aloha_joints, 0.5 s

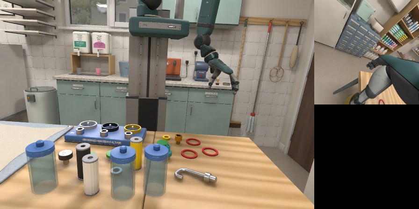R joints -50 59 128 -44 0, 316 330 183, 0 0 -100, 64 77 0, 96, tips 15 -12 123, 21 104 125, 4 107 125. Torso joints 980. Base. Camera 1137 -35 325, -96 9 -26, 8 100 5
[-0.875, 1.025, 2.236, -0.762, -0.002, 1.00, 0.015, -0.012, 0.123, 0.021, 0.104, 0.125, 0.004, 0.107, 0.125, 0.980, 0.000, 0.000, 0.000]

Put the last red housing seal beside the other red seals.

done
